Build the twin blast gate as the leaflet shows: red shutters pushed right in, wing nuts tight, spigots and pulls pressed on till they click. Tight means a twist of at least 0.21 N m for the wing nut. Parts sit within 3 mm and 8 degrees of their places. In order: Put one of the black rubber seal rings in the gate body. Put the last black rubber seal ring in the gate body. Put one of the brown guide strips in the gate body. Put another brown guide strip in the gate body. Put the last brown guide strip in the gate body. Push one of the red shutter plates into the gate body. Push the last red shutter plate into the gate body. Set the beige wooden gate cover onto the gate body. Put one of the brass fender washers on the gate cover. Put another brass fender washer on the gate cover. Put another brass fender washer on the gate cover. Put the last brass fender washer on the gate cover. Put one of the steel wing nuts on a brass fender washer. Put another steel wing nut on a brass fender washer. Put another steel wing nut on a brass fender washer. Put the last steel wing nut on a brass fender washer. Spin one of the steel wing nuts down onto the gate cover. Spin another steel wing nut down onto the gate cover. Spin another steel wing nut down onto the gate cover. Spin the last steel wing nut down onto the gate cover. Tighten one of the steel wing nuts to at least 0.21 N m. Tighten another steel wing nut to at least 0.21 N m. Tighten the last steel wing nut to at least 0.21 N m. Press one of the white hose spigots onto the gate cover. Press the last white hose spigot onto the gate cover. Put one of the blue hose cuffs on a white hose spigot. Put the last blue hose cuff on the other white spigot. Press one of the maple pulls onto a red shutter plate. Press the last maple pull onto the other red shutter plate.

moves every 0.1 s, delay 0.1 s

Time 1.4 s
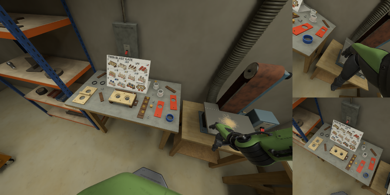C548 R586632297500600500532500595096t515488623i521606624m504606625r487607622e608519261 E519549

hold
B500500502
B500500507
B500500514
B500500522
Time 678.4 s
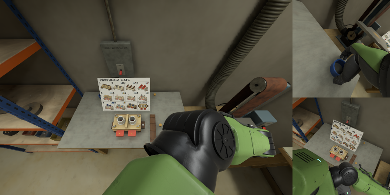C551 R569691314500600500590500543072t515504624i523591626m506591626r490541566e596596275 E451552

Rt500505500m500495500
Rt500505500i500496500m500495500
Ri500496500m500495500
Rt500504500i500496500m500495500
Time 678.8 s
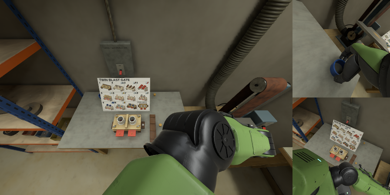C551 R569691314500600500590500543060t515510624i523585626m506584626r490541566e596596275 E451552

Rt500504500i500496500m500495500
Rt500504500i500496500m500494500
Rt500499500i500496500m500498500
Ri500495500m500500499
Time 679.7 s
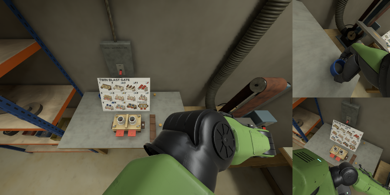C551 R569691314500600500590500543052t515511624i524577626m506578625r490541566e596596275 E451552

Rt501516499i499493499
Ri499491499m500492499r500500497
Rt501515498r500500497
hold
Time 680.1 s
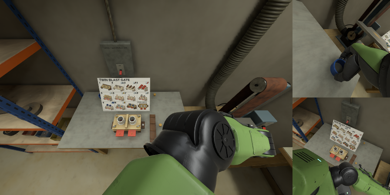C551 R569691314500600500590500543049t515513625i524577625m506578625r490541562e596596275 E451552

Rm500492498r500500497
hold
R499497500
R499490500i499492499r500501498e500491500
R500484500e500485500
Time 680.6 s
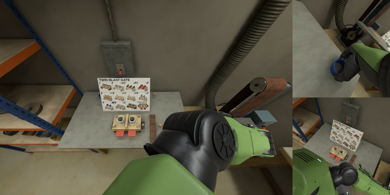C551 R569690314500600500590500543049t515513624i524577626m506577625r490541559e596596275 E451552

R501485500e499485499
R500491500r500501498
hold
hold
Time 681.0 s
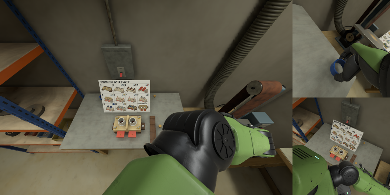C551 R569691314500600500590500543049t515513624i524577626m506577625r490542557e596596275 E451552

R500500500
hold
hold
R497499501500499500500
R494497505500498500500
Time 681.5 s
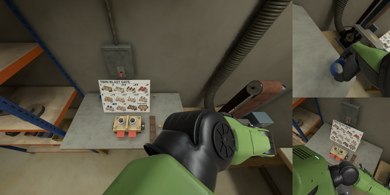C551 R569690314500600500590500543049t515513624i524577626m506577625r490542556e596596276 E451552

R489494509500496500500
R485491513500494500500
R483490515500492500500
R481491517500492500500
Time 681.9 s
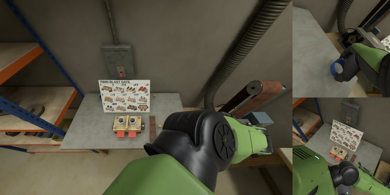C551 R565688317500600500588500548049t515513624i524577626m506577625r490542556e595596278 E451552

R481490517500491500500
R481489515500491500500
R481488514500491500500
R480487513500490500500
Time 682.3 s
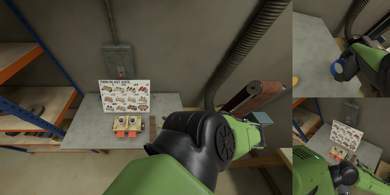C551 R557684324500600500580500559049t515513624i524577626m506577625r490542556e593598283 E451552

R478486513500490500500
R476486513500490500500
R477485511500489500500
R478484509500489501500
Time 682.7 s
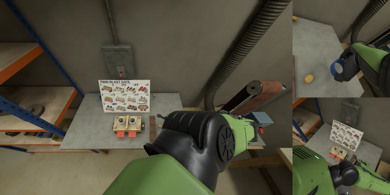C551 R548678330500600499571500570049t515513624i524577626m506577625r490542556e591599287 E451552

R478485508500489501500
R478486508500489500500
R478485507500488500500
R478484507500488500500
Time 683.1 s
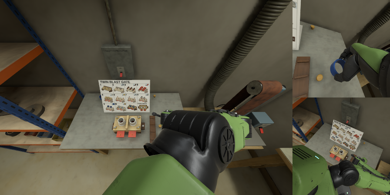C551 R538672334500600499558501581049t515513624i524577626m506577625r490542556e590599291 E451552

R479485506500489500500
R481487506501489500500
R485489505501491500500
R489492503501494500500
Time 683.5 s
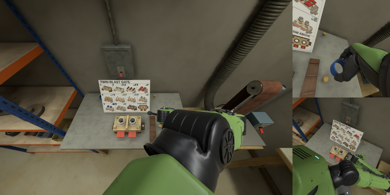C551 R529665337500600500544500590049t515513624i524577626m506577625r490542556e588600294 E451552

R493495501500496500500
hold
hold
hold
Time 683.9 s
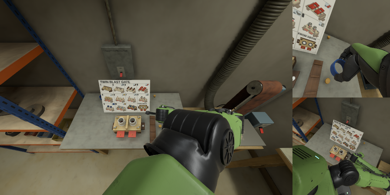C551 R526663338500600500537500593049t515513624i524577626m506577625r490542556e587601295 E451552

B500500502
B500500510
B500500525
R499500500 B500500541
B500500553
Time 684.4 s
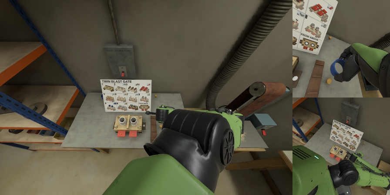C551 R526663338500600500537500593049t515513624i524577626m506577625r490542556e587601295 E451552

R498500500 B500500563
B500500570
R499500500 B500500573
B500500571
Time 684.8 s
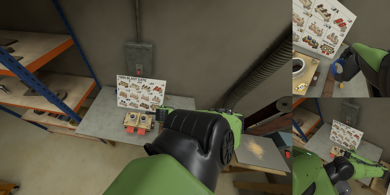C551 R526663338500600500537500593049t515513624i524577626m506577625r490542556e587601295 E451552

B500500566
B500500559
B500500547
B500500534
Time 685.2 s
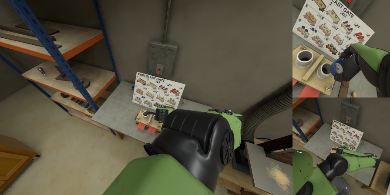C551 R526663338500600500537500593049t515513624i524577626m506577625r490542556e587601295 E451552

R501499499 B500500518
hold
R502500499
hold
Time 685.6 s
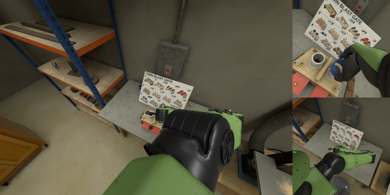C551 R526663338500600500538500593049t515513624i524577626m506577625r490542556e587601295 E451552

R500500500
hold
hold
hold
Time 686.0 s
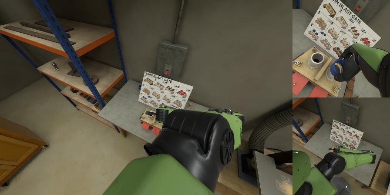C551 R526663338500600500537500593049t515513624i524577626m506577625r490542556e587601295 E451552

R502500500500500499500
R503500499
R503500499500500499500
R501500500500500499500
